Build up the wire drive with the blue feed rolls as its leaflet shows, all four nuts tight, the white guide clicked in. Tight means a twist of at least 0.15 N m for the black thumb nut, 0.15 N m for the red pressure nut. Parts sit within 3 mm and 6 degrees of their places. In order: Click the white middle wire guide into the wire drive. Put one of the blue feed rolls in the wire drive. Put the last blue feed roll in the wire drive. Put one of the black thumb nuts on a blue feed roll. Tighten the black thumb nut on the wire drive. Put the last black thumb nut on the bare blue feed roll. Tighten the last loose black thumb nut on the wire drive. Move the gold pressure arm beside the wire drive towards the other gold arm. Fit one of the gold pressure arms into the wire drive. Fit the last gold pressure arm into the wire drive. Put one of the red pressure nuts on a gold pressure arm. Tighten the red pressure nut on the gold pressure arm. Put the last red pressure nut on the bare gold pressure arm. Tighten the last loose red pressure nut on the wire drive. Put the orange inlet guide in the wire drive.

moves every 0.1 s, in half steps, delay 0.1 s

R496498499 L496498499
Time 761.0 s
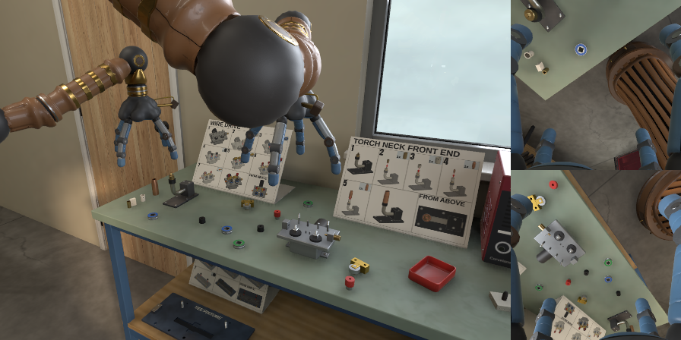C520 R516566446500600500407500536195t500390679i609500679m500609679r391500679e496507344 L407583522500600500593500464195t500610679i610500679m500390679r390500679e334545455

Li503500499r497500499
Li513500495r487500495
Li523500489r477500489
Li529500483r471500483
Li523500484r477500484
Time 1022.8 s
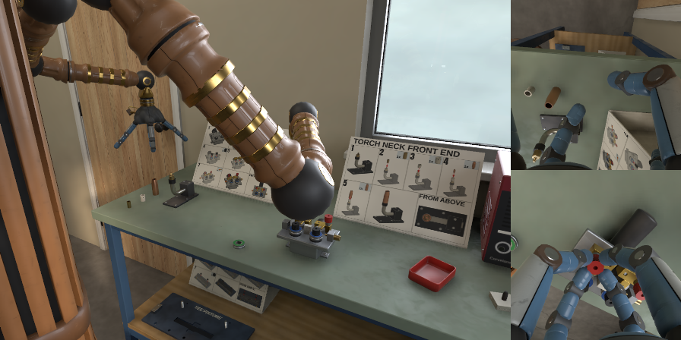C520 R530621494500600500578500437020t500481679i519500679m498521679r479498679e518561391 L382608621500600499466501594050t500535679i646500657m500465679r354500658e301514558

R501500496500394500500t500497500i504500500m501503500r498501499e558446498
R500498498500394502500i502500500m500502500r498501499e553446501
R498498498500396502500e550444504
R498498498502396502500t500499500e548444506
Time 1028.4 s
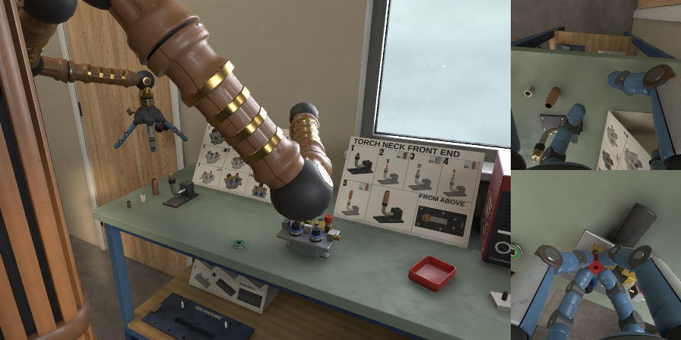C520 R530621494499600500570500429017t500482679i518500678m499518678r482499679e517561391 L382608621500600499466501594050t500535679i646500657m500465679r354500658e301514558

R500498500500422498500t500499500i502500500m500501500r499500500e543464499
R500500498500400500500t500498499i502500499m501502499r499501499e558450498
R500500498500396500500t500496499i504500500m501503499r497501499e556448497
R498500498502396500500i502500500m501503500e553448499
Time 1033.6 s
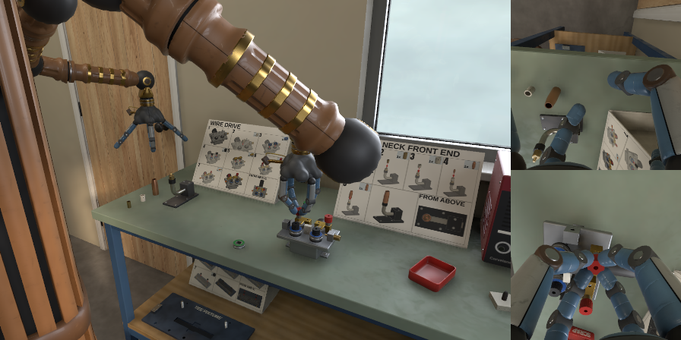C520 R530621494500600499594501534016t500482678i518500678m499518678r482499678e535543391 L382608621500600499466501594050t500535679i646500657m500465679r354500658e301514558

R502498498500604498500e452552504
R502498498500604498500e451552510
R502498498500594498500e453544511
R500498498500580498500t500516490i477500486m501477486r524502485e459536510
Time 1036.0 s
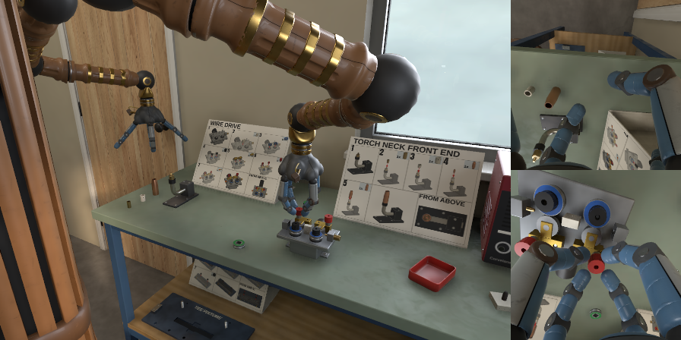C520 R530621495500600500449500586029t500476679i524500678m500524679r476500679e550518397 L382608621500600499466501594050t500535679i646500657m500465679r354500658e301514558

R499498496500400500500e514458523
R500498498500400502500e511460525
R500498498500402502500e509464524
R500498498500402500500e507464524
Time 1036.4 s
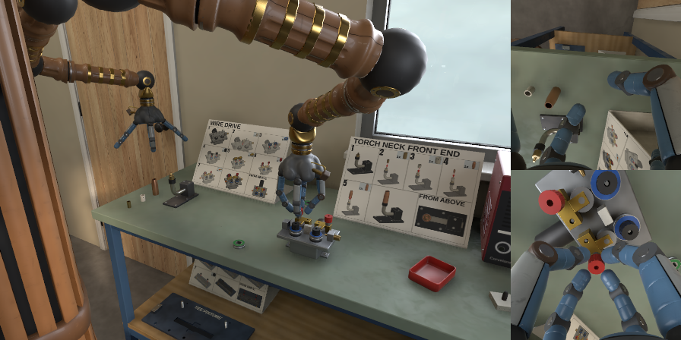C520 R530621495500600500402500517029t500476679i524500678m500524679r476500679e553509401 L382608621500600499466501594050t500535679i646500657m500465679r354500658e301514558

R498498498500402500500e507464524
R498498498500404500500t500502499i499500500m500499500r501500500e505468524
R499498496502424500500t500506499i496500500m500495500r505500500e503476517
R501496496502452500500t500505500
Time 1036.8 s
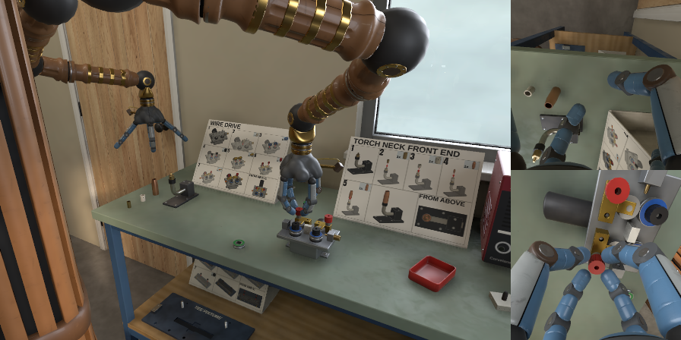C520 R530621494500600500411500453028t500476679i523500678m500524679r476500679e555501406 L382608621500600499466501594050t500535679i646500657m500465679r354500658e301514558

R499498496500478500500t500504500i496500500m500495500r505500500
Rt500504500i496500500m501500500r505500500
Rt500502499i497500499m500496498r504500498
Rt500509494i486500492m500485491r515500491
R499500496500502500500t500516490i476500484m500474484r524500484
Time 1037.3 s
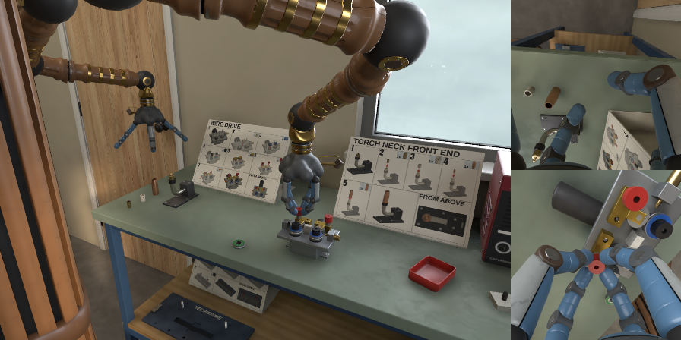C520 R530621494500600500424500435020t500481679i520500679m500521680r481500680e555498407 L382608621500600499466501594050t500535679i646500657m500465679r354500658e301514558

R498498498500532500500t500519489i472500482m501471482r528501482
R500498498500572500500t500518489i474500483m501472483r527501482
R501498496500592500500r526501483e495532485
R501498496502596500500e493532484
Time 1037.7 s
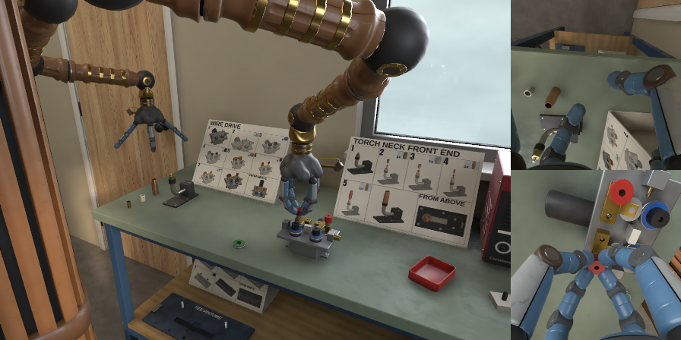C520 R530621494500600500409500458016t500483678i519499678m500519678r483499678e554502405 L382608621500600499466501594050t500535679i646500657m500465679r354500658e301514558

R498498498500594500500i474501483e491536484
R498498498500594500500e490538488
R498498498500596500500e489538485
R498498498500598500500e487542485
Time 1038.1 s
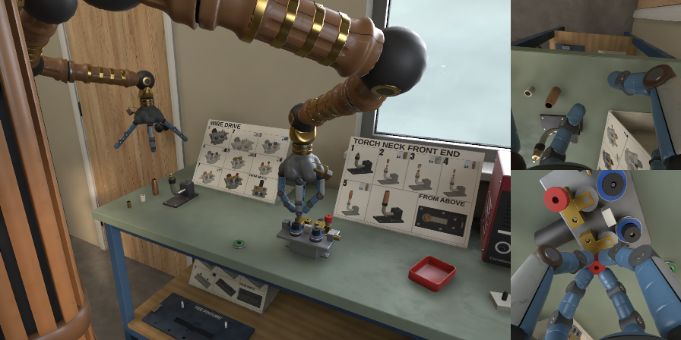C520 R530621494500600500404500529016t500483678i519499678m500519678r483499678e553509401 L382608621500600499466501594050t500535679i646500657m500465679r354500658e301514558

R498498498500600500500e484544487
R498498498500600498500i473503482e482544486
R498498498500600498500e480546488
R498498500500600500500e478548487
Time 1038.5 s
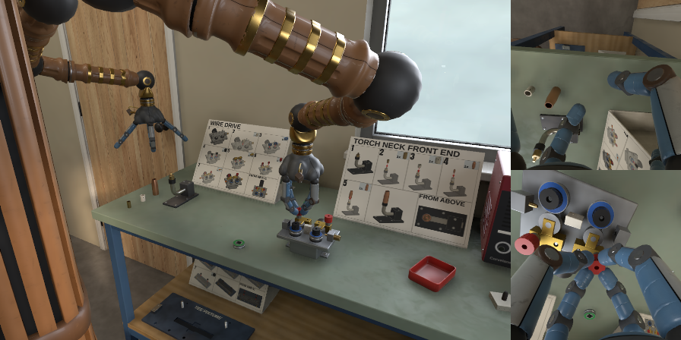C520 R530621494500600500451500587016t500483678i519499678m500519678r483499678e550519397 L382608621500600499466501594050t500535679i646500657m500465679r354500658e301514558

R500498500500590500500e478544489
R500498500500576498500e481536494
R500498500500566498500e482532496
R500498500502562500500e482530496
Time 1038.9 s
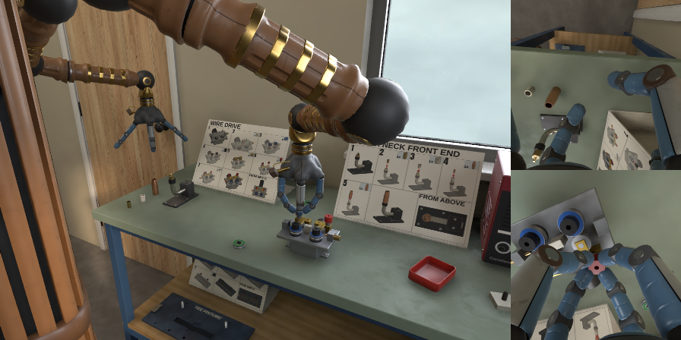C520 R530621494500600499518501598016t500483678i519499678m499519678r483499678e545528393 L382608621500600499466501594050t500535679i646500657m500465679r354500658e301514558

R500498500502560500500
R500498500500560498500
R500498500500562498500
R500498500500562500500e480530500
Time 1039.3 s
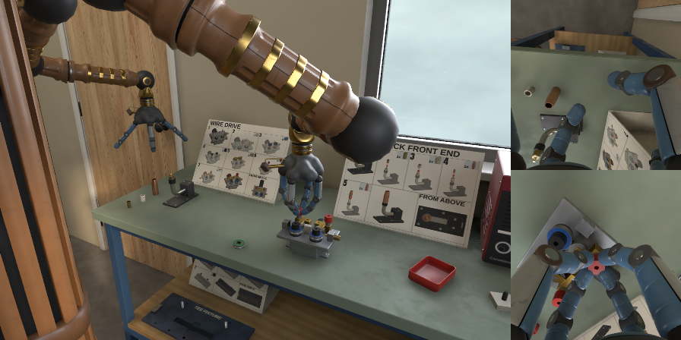C520 R530621494500600500561500579016t500483678i519498678m500518678r483500678e541535391 L382608621500600499466501594050t500535679i646500657m500465679r354500658e301514558

R500498500500562500500i473505482m499474483e480528500
R500498500500562498500e478530499
R500498500502562498500i473507482m497474483r525498483e476532499
R502498498502562498500e475532501
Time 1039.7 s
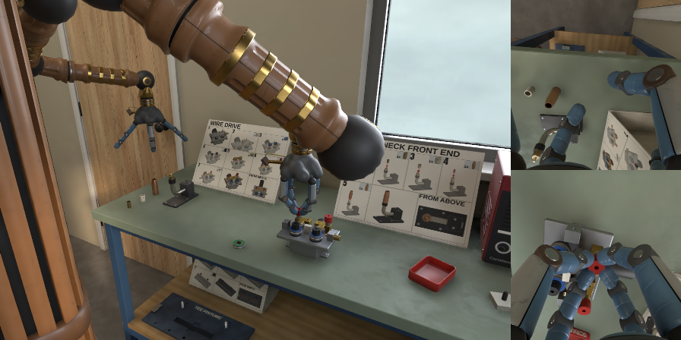C520 R530621494500600499588501547016t500483678i518497678m502518678r483502678e536542390 L382608621500600499466501594050t500535679i646500657m500465679r354500658e301514558

R502498498500562500500i474508483r525496484e473530504
R502498500500562500500e472530506
R502498500500552498500i473510482m493474483r525494484e476524505
R502496500500536498500
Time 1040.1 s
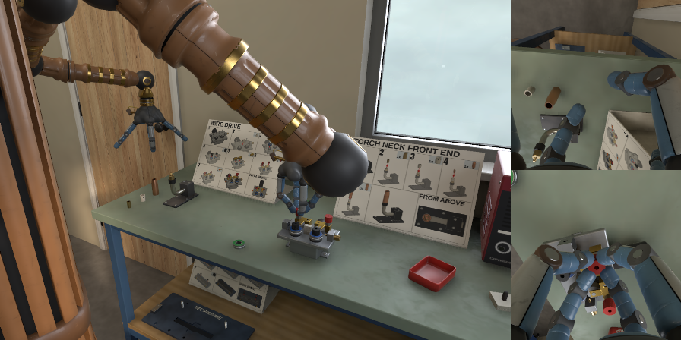C520 R530621494499600499600501496016t500483678i518496677m504518678r483503677e530550390 L382608621500600500466501594050t500535679i646500657m500465679r354500658e301514558

R500500498500494500500t501517489i474512482r525492484
Rt501517489m491474483r525491484
R501498496500492500500
hold
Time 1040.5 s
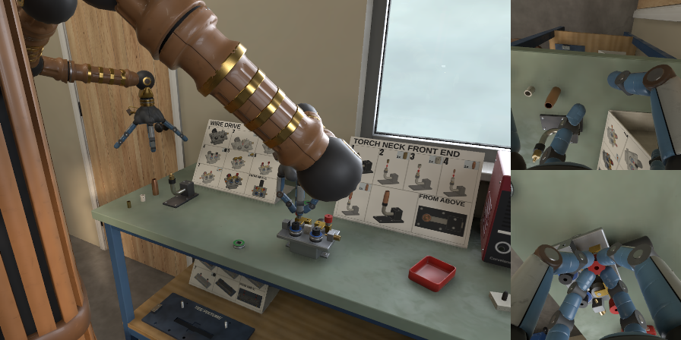C520 R530622494499600499599501489016t500483677i518497677m503518678r483503677e528551390 L382608621500600499466501594050t500535679i646500657m500465679r354500658e301514558

Rt501517490i474512483r525491484
R501498496500502500500
R501498496500512500500t501517490i474513483m491474484
R501500496500518500500
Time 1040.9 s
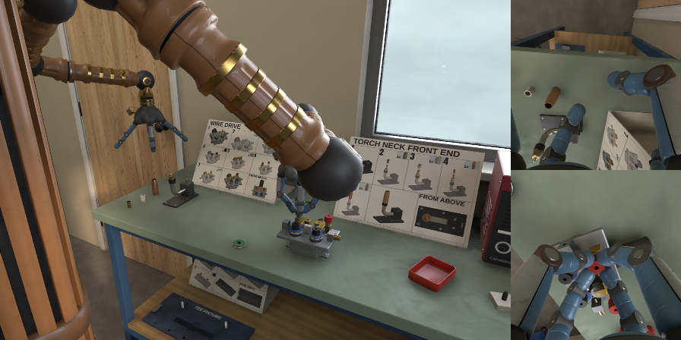C520 R530621494499600499599501489016t500483678i518498677m503518678r483502678e528551390 L382608621500600499466501594050t500535679i646500657m500465679r354500658e301514558

R501500496500514500500
Rt501517489i474514482m490474483r525490483
Rt501518489r525489483
Rt501518489i474514482m489474483
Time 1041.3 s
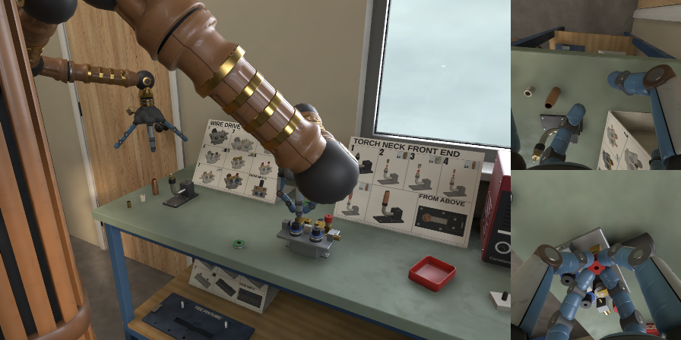C520 R530622494499600499598501482016t500483678i518499677m502518678r483502678e527552390 L382608621500600499466501594050t500535679i646500657m500465679r354500658e301514558

Rt501517489
Rt501518489r525489483
Rt501513492i479504487m496480488r520496488 L500498498t500496499m500502500
R501498496t500505498i493503497m497493497r507497497 L508502502500502500500t500491499m500508500
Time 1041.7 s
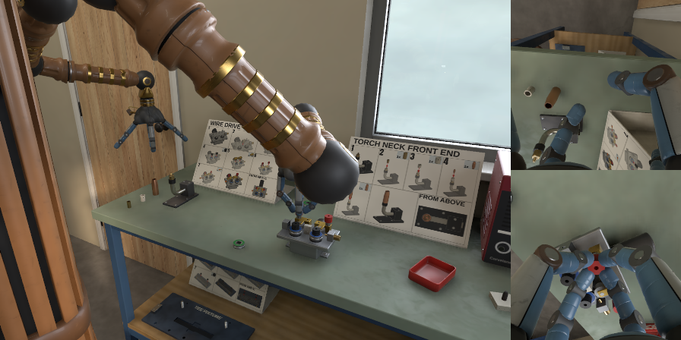C520 R530622494499600499598501482016t500483678i518500677m502518678r483501678e527552390 L382608621500600499466501594050t500535679i646500657m500465679r354500658e301514558

R501496496t500499500i500499500m500501500r499500500 L517506508t500488500m500511500
Rt500499500i501500500 L529512516500504498500t500489500m500512500
Rt500499499i501501499m499502499r498500499 L539516527501506496500t500498499m500505498
R498498498t500499499i501501499m499502500r498500500 L550522533501508496500t500490495i497500503m500516492r505500504
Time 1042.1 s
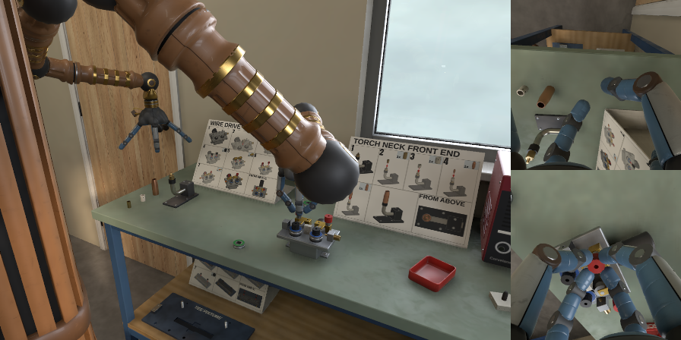C520 R530621494499600499598501481020t500480679i521498679m503520678r481502678e527552390 L387611624501600499469501595026t500522679i646500657m500476679r354500658e305515561

R498494498r498500500 L560530537503510496500t500498500i499500500m500503500r499500500
R501478496t500493500i507501500m499507501r492499501e510490500 L569534543503512496500t500493497i498500501m500510496r502500502
R504462489t500487501i513501501m499513501r486499501e516486493 L574534548503514496500t500487493i495500504m500518490r506500505
R523458460t500488501e515486468 L575536550503516495500t500502501i502500498m500497501r499500499
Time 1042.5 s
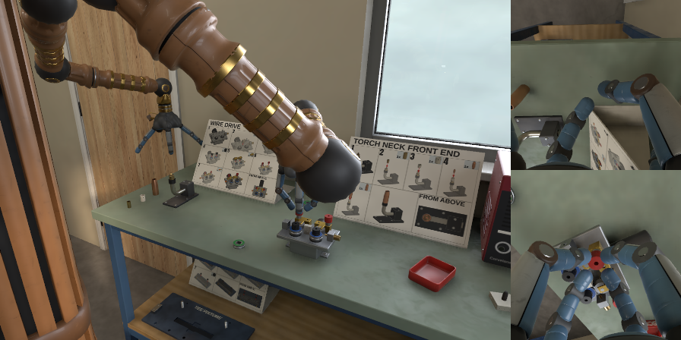C520 R531618494499600499598501481029t500475678i524499678m502524678r476501678e528551390 L401618634504600499477502597010t500516676i644500659m500486675r356500659e318519569

R543462431502500500500m499508501e510486441 L576538548503516495500t500499500i498500502m500502499r501500501
R558476408m499504500r496499500e504486421 L569534543505514495500t500509506i504500497m500488508r495500496
R565492395t500499500e499488414 L560530535505512497500t500500501i500500501m500500501r499500500
R566502391e493488415 L549524529505512497500t500494497i493500505m500509496r505500504
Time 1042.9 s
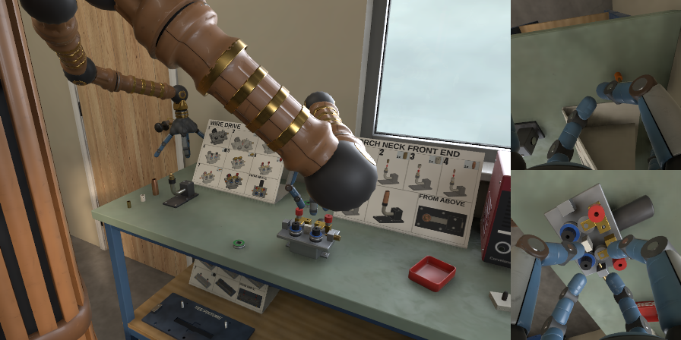C520 R541612478500600501598500481049t500466679i534500679m500534679r466501679e530549376 L417627645507600498488502599011t500516677i645500659m500486676r355500659e338523577

R563506393e490486418 L540520523505510497500t500503501i501500499m500495502r499500499
R563508395e489484424 L527516516505506497500m500492504
R562508397e488482430 L518512510502504498500
R566508399e489480434 Lr498500498
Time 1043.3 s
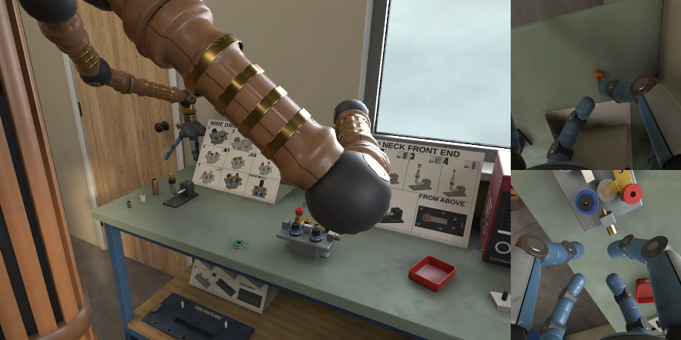C520 R556613455499600501598501481050t500465679i534500679m500535679r465500679e527546356 L425631650508600499495501600017t500519678i645500659m500483677r355500659e350525579

R568508400e490478441
R571508396e489478445
R567508393e487478446
R565510393e486478450
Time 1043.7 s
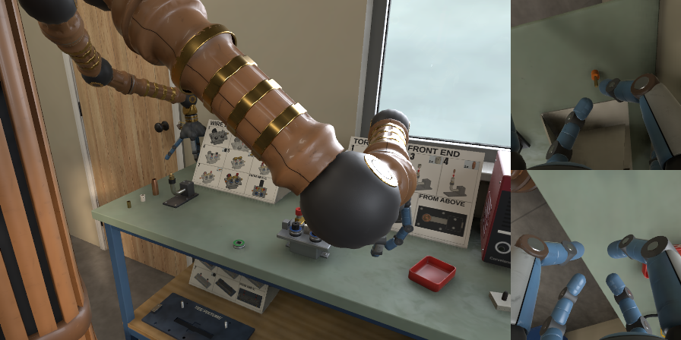C520 R569615436499600501598501481050t500465679i535500679m500535679r465500679e523541341 L426632651509600500495501600020t500520679i645500658m500481678r354500658e351525580

R563510395e487478454 L500498498
R559508404500500498500e489480463
R552504415e494482472
R538502436e497486483
